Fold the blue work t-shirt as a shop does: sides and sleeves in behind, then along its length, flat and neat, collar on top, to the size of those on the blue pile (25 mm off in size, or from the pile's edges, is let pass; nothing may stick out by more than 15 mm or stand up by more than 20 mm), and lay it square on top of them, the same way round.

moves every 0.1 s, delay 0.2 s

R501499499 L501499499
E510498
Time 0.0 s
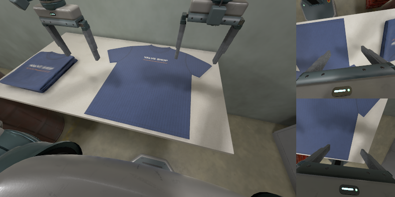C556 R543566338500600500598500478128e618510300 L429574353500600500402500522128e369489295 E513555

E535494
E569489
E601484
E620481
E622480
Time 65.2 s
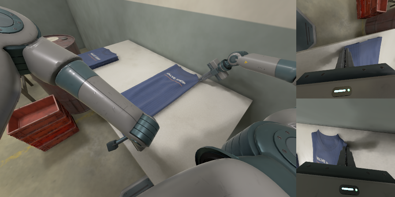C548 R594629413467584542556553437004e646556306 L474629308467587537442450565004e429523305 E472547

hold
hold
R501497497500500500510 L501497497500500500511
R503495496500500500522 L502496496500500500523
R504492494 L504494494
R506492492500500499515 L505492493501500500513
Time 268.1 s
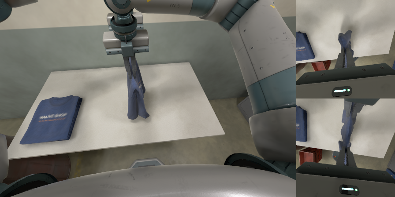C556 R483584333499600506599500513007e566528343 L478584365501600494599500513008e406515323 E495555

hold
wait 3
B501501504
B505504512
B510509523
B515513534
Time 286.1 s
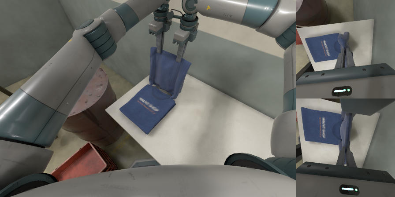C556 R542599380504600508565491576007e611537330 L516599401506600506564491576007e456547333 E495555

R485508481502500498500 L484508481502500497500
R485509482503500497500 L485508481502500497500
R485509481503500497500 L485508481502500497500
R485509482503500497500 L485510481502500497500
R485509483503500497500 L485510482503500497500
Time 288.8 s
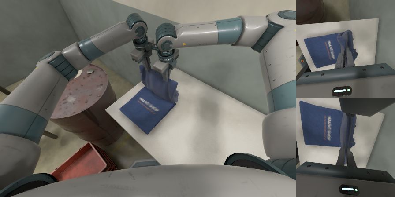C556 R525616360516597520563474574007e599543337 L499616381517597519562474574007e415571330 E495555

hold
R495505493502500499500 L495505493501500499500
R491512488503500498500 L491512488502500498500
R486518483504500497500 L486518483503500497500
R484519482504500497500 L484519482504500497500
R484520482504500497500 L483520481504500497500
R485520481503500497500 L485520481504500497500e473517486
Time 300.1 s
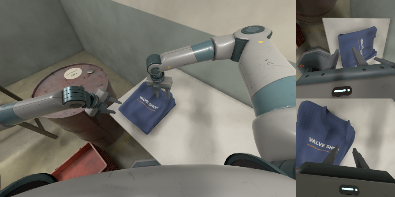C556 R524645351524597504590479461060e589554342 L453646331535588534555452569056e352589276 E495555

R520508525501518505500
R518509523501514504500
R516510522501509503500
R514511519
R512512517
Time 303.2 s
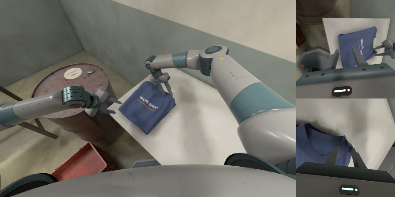C556 R536666370547583471574445461047e567572343 L453646331535588534555452569056e352589275 E495555

R501499499500500500494
hold
R501499499500500500493
hold
hold
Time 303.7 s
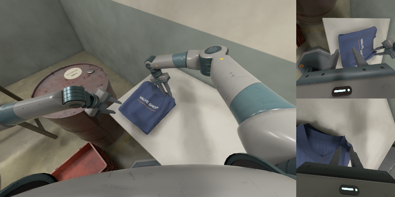C556 R537666370547583471574445461034e567573343 L453646331535588534555452569056e352589275 E495555

hold
R501499499501500500493
hold
hold
hold
hold
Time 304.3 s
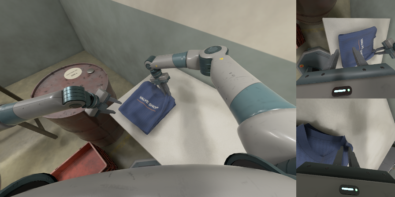C556 R536666370547583472574445461020e567572343 L453646331535588534555452569056e352589275 E495555

R501499498500500500493
hold
hold
hold
R501500499500500501494
R501500499500500501494
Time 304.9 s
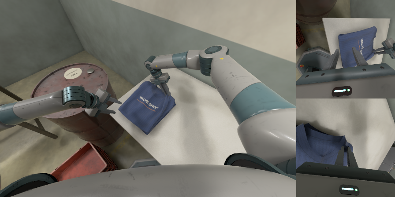C556 R537666370548583472573445460013e567572343 L453646331535588534555452569056e352589275 E495555

hold
R501499499
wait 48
R502499498504501504500
R503498497508502508500
R505497495511502511500e542485497
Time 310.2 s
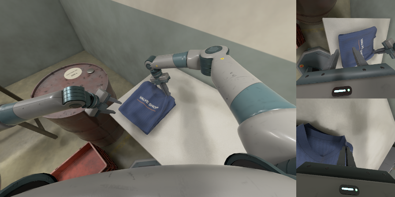C556 R536666370547584472574445461005e567572343 L453646331535588534555452569056e352589276 E495555

R505496495512502513500
R505496495512502514500
R504496495512503514500
R503496495512503514500
R503497494512503514500
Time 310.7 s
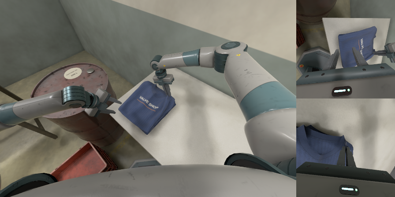C556 R538665369535592483579461453005e582567342 L453645331535587534555452569056e352589276 E495555

R504498494513502515500
R504499494513502515500
R505500494513503516500
R504501494513503516500
R505501494513503516500
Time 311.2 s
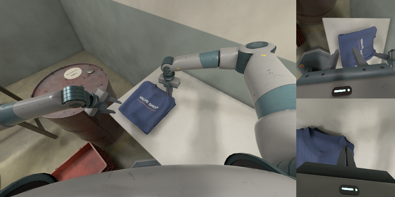C556 R539664367516599499583486445005e600565336 L453645331535587534555452569056e352589276 E495555

R504501494513502516500
R504500494513502517500
R504500494513502517500
R505499494513503517500
R505500494513503516500
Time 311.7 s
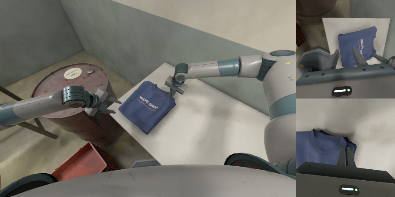C556 R540665365495599516581513442005e618567327 L453645331535588534555452569056e352589276 E495555

R504501494512502515500
R503501495511502515500
R503502495511501514500
R503503495511501514500
R503503495511501514500
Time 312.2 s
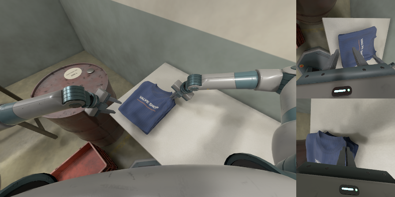C556 R542665364475591532573540444005e632573313 L453645331535588534555452569056e352589276 E495555

R503503495510502514500
R503503495510502514500
R503503495510502514500
R503503495510501514500e515525463
R504502495510501513500e513528461
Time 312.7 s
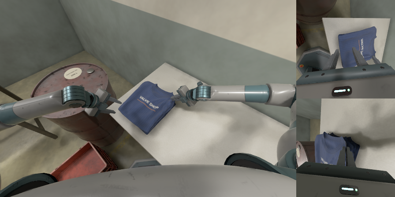C556 R543667362460580545562560450005e641579301 L453645331534588534555452569056e352589276 E495555

Re509523470
R503500497505501505500
hold
hold
hold
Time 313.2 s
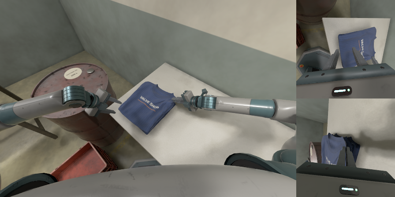C556 R544668361450568554552573456005e646588288 L453645332534588534555452569056e351589276 E495555

hold
hold
R498501498501500502500e499509494
R498503498502500503512e499517486
R499504497e499519484
Re500514487
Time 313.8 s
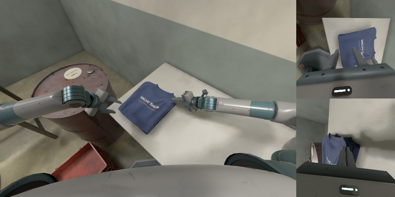C556 R544668361449566555551575457005e647589287 L453645332534588534555452569056e352589276 E495555

hold
R501500499501500500517
R502499498
R504502495500500499511
R507500493e504500492
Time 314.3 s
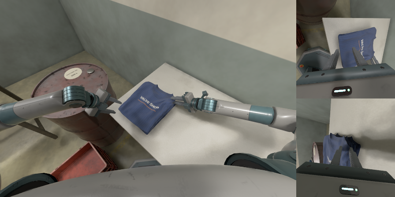C556 R544668361447564556549577459033e647594282 L453646332534588534555452569056e352589276 E495555

R510498490499500499505e506499489
R514493486498500498500e509493487
R517487483496500495503e511486489
R517478481493500491500
R514469479489500487500
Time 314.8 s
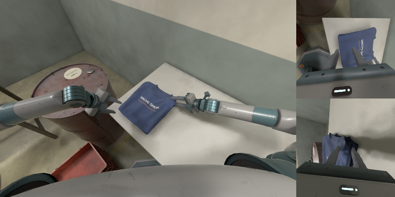C556 R547668358448565556550576458048e649593278 L453646332534588534555452569056e352589276 E495555

R508458480486500484500
R501452480484500482500
R492449481483499481500
R486452483484499481500
R488464487488499486500
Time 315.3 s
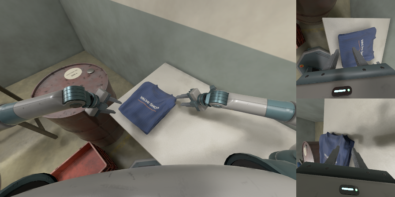C556 R552656352460579546560561448051e651584281 L453646332534588534555452569056e351589276 E495555

R492479492
hold
hold
R500498498
hold
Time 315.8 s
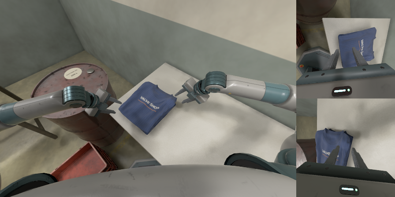C556 R548644347474591533569541441051e645581294 L453646331534588534555452569056e352589276 E495555

L500499500
L503499505499500500500
L506498510498501500504
L509498516497501501500
L511498519496501501500
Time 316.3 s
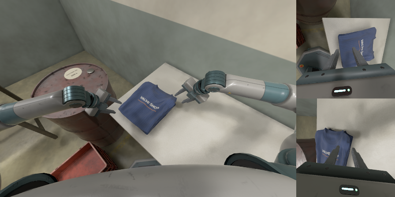C556 R548643347474591533569541441051e645581295 L453646332534588534555452569056e352589276 E495555

L512498522496501501500
L514498524495500501504
L515498526495500502500
L516498528495500502503
L517499530495501502500
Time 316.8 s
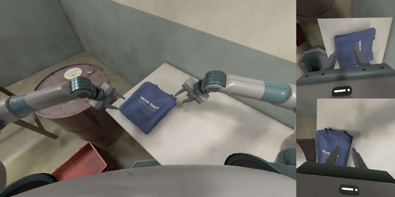C556 R548643347474591533569541441051e645581295 L457645340534590529556456571064e357590285 E495555

L518500532494501502503
L518501532494501502500
L519501533494501502503
L519501533494501502500
L519502533494501502503
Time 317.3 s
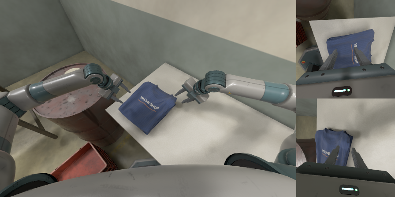C556 R548643347474591533569541441051e645581295 L464645352532593521558464573070e368589298 E495555

L520503533494500501500
L519504533494500501503
L519505533494500502500
L519506532494501502500
L518506530494501502500
